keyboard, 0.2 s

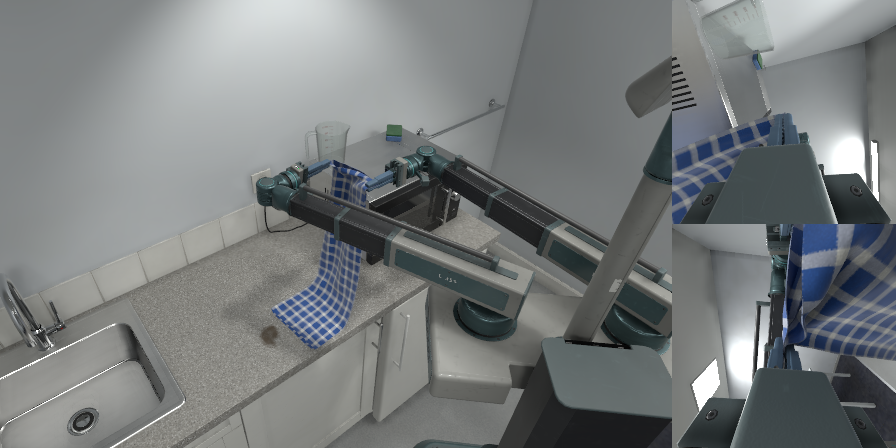R 104 751 1125, -79 4 -62, 3 100 2, 3. L -29 752 1253, 69 4 72, 13 -99 -7, 1. Camera 2107, 0 62 78, 100 0 0

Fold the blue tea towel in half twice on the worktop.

R> x2 L> x1
